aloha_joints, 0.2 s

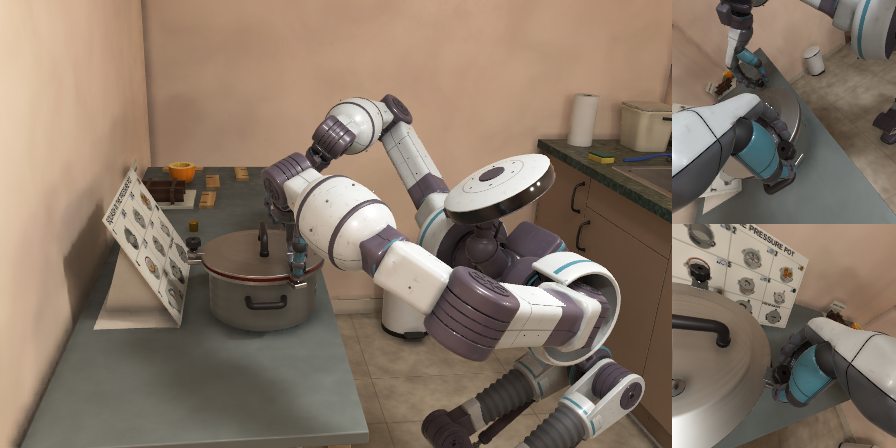R joints 52 120 22 132 96 -95 95, 535 -396 178, -1 0 -100, 63 -78 -1, 40, tips 22 28 153, 34 87 154, 9 88 154. L joints 154 26 -83 97 133 -74 -36, 626 -112 178, 0 2 -100, 35 94 2, 39, tips 21 -28 153, 34 -88 155, 9 -88 155. Torso joints 158. Base. Camera 1143 1122 762, -41 -84 -34, -90 43 4
[2.693, 0.452, -1.447, 1.696, 2.323, -1.290, -0.628, 0.33, 0.021, -0.028, 0.153, 0.034, -0.088, 0.155, 0.009, -0.088, 0.155, 0.907, 2.093, 0.382, 2.312, 1.683, -1.664, 1.655, 0.33, 0.022, 0.028, 0.153, 0.034, 0.087, 0.154, 0.009, 0.088, 0.154, 0.158, 0.000, 0.000, 0.000]

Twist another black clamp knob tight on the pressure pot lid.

[2.814, 0.525, -1.560, 1.826, 2.193, -1.074, -0.227, 0.33, 0.021, -0.028, 0.153, 0.033, -0.088, 0.155, 0.009, -0.088, 0.155, 1.014, 1.894, 0.368, 2.323, 1.634, -1.609, 1.258, 0.33, 0.022, 0.028, 0.154, 0.034, 0.087, 0.155, 0.009, 0.088, 0.154, 0.157, 0.000, 0.000, 0.000]
